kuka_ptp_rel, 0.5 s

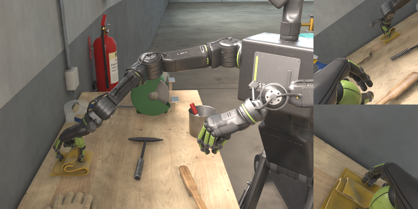R joints 82 43 -98 59 46 -59 83, 666 -444 33, 11 -7 -99, 66 -74 13, 52, tips 13 13 125, 24 80 125, 6 79 125, -10 40 66, -21 39 60. L joints 106 40 -105 109 82 -34 32, 497 25 182, 5 -23 -97, -69 70 -20, 6, tips 15 -36 125, 24 -57 125, 6 -57 125, -10 -40 66, -22 -39 60. Torso joints 469. Camera 1171 486 648, -66 -65 -38, -70 71 -2

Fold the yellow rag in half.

R: PTP_REL {A1 -0.06, A2 -0.35, A3 0.17, A4 -1.07, A5 0.30, A6 0.42, A7 -0.70}
R: GRIP(42.7)
R: SET_thumb({thumb_x 2.6, thumb_y 5.1, thumb_z -0.4})
R: SET_index({index_x 0.0, index_y -5.2, index_z 0.0})
R: SET_middle({middle_x 0.0, middle_y -5.4, middle_z 0.0})
L: GRIP(6.0)
